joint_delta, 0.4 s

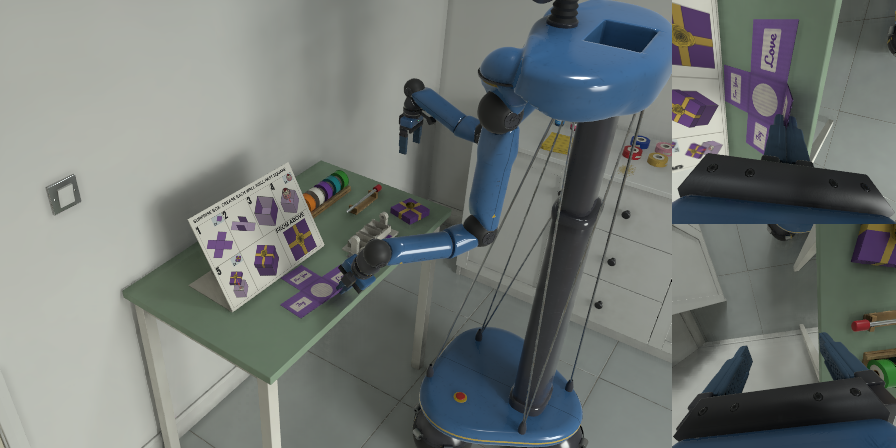R joints 7 24 85 0 -110 -7, 571 -276 142, 0 0 -100, 0 100 0, 94. L joints 56 -5 103 29 -83 25, 379 467 60, 53 -8 -84, -83 13 -54, 5. Torso joints 744. Base. Camera -446 1758 1356, 45 -68 -57, -83 -56 1

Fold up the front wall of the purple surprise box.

L433545503377417586495 B500500500
